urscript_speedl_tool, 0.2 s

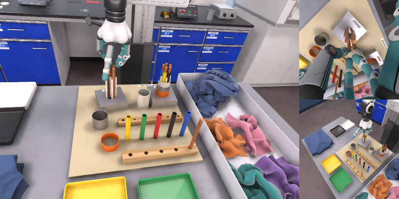R -87 339 604, -3 100 3, 98 2 21, 12, tips 0 -14 147, 111 -36 131, 8 12 147, -8 11 146, -111 -36 131. Camera 548, 7 63 77, 99 -11 0

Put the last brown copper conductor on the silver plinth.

speedl(in_tool([-0.007, 0.005, -0.023, 0.00, 0.00, 0.00]), a=5)
rq_move(222)
set_thumb([0.000, -0.019, 0.000])
set_index([0.006, -0.003, -0.001])
set_middle([0.009, 0.011, 0.000])
set_ring([-0.010, 0.011, 0.000])
set_little([0.000, 0.000, 0.000])
